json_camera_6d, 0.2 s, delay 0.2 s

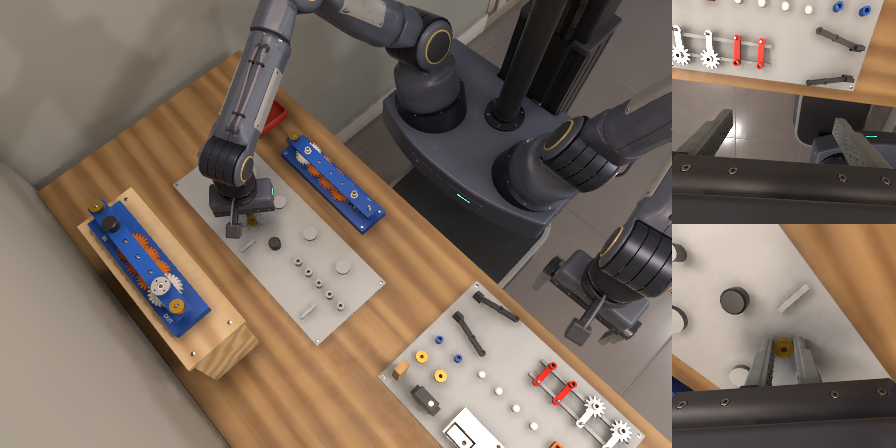R -166 -9 1073, 5 41 91, -99 11 0, 21. L 360 130 823, 5 40 91, -70 -64 32, 110. Base. Camera 990, -4 -40 -91
{"right": {"position": [-0.166, -0.009, 1.073], "rotation": [0.105, 0.906, -0.411, -0.993, 0.114, -0.001], "gripper": 0.021}, "left": {"position": [0.360, 0.130, 0.823], "rotation": [-0.709, 0.658, -0.254, -0.704, -0.637, 0.315], "gripper": 0.110}, "base": [0.000, 0.000, 0.000]}

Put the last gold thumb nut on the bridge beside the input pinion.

{"right": {"position": [-0.164, -0.016, 1.057], "rotation": [0.268, 0.875, -0.404, -0.962, 0.263, -0.067], "gripper": 0.017}, "left": {"position": [0.359, 0.130, 0.823], "rotation": [-0.709, 0.657, -0.255, -0.704, -0.637, 0.315], "gripper": 0.110}, "base": [0.000, 0.000, 0.000]}
